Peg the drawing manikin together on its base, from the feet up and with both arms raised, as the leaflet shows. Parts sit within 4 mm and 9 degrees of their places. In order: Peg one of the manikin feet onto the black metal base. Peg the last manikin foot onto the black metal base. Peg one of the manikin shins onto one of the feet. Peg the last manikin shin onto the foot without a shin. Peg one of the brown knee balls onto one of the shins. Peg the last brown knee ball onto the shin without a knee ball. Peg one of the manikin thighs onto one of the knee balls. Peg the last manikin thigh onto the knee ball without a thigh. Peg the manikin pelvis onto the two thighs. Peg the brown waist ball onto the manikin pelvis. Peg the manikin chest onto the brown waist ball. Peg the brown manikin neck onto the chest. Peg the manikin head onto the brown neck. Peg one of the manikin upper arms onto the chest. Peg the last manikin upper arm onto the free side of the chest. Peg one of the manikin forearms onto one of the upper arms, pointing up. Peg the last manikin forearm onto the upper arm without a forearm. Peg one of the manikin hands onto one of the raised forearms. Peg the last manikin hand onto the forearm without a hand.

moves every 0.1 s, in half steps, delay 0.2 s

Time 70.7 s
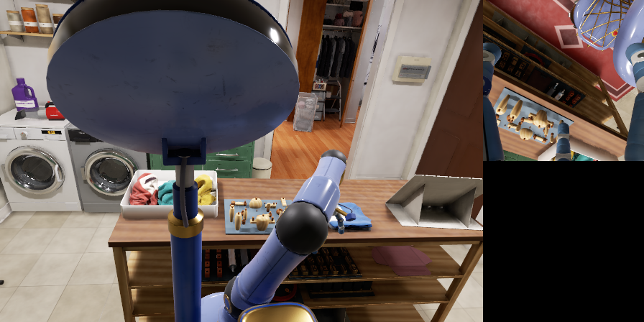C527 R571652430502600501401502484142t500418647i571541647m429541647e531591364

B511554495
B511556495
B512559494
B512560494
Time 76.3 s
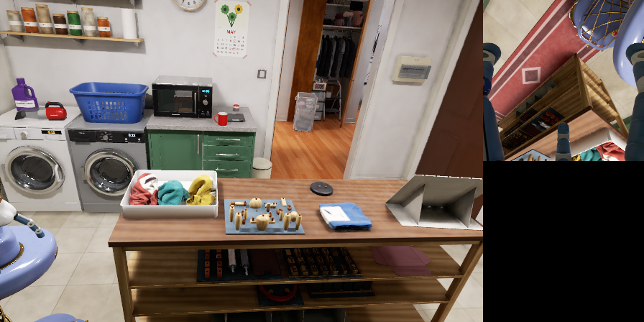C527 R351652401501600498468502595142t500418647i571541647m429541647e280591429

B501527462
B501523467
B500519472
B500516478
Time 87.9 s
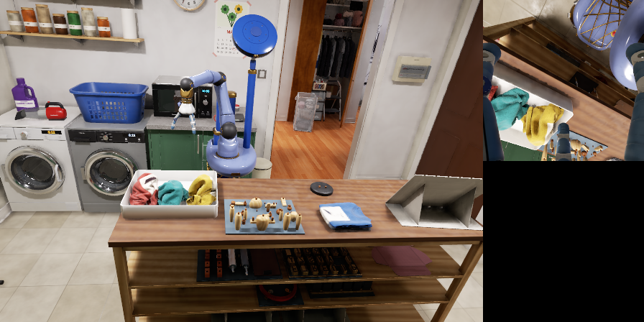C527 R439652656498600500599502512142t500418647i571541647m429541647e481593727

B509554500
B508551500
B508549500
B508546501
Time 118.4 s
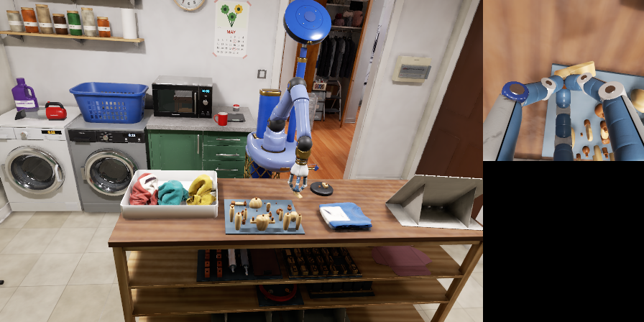C527 R589695568500600500472500404003t500491646i509505645m492505646e583577627

R518498517500466500500
R518498517500466500500
R518498517500464500500
R520498517500464500500
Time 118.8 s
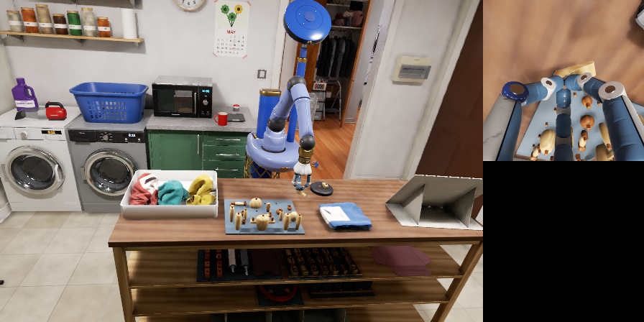C527 R593695571500600500499500400003t500491646i509505645m492505646e582575628

R520498517502466500500
R518498517502466500500
R518500515500466500500
R518500515500466500500
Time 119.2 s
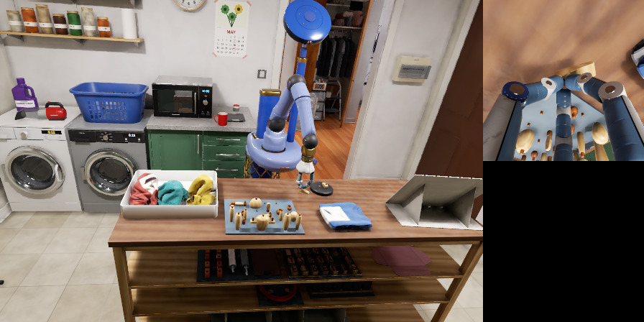C527 R598695575499600500526500404003t500491646i509505645m492505646e582574630

R518498515500466500500
R518498515500466500500
R518498515500466500500
R520498513500466500500
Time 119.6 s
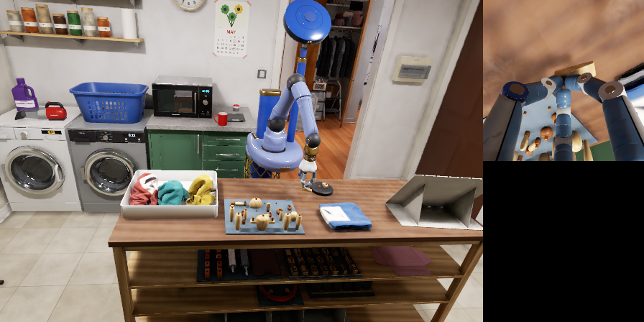C527 R602695578499600499551500414003t500491646i509505645m492505646e582573631

R520500513500464500500
R520500515502464500500
R518498517502466500500
R518498517500466500500
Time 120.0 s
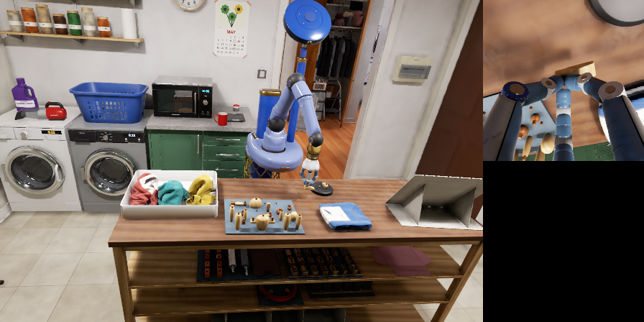C527 R606694581499600499573500431003t500491646i509505645m492505646e582573632

R520498517500466500500
R518498515500466500500
R518498517500464500500
R518500517500464500500
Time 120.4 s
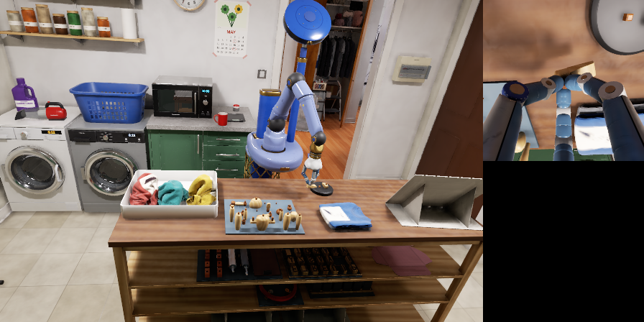C527 R610694585499600499588501453003t500491646i509505645m492505646e582572633

R518500515500466500500
R518500515500466500500
R520498517500466500500
R520498517500466500500
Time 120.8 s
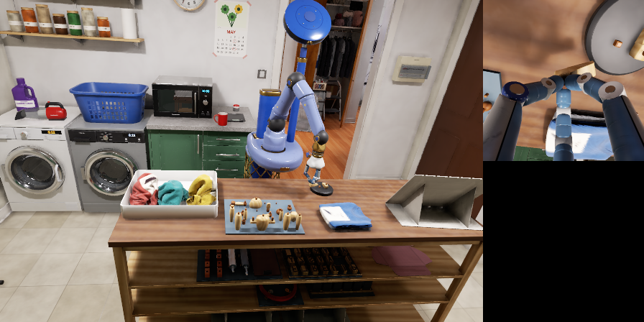C527 R615694588499600499598501479003t500491646i509505645m492505646e583572634

R518500517500464500500
R518500517502466500500
R518498517502466500500
R518498515500466500500
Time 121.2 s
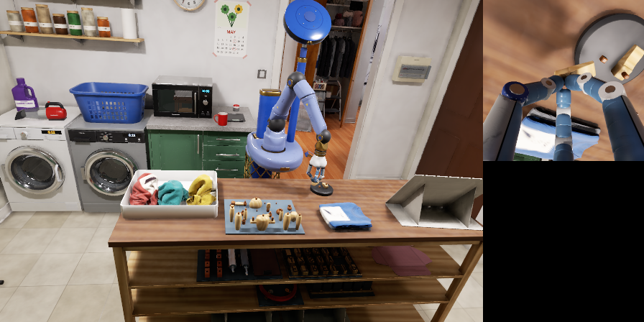C527 R619694592499600498600501506003t500491646i509505645m492505646e583572635

R518498515500466500500
R518498515500464500500
R518498515500464500500
R518498515500466500500
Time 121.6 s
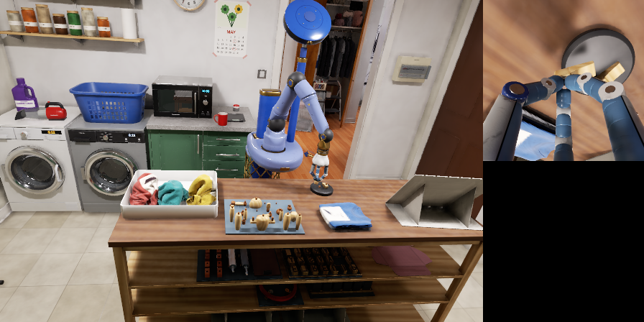C527 R623694595499600498595501532003t500491646i509505645m492505646e583572635

R518498515500466502500
R516500514500468502500
R516502514500472500500
R514510512500480500500
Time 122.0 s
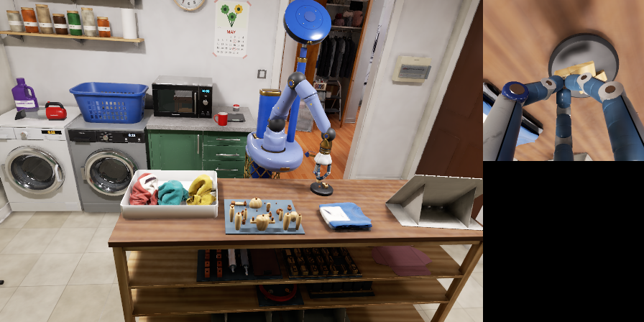C527 R627693598499600498582502556003t500491646i509505645m492505646e584572635

R514520512500488500500
R509524507i491494495m506496497
R504522503
R500514500
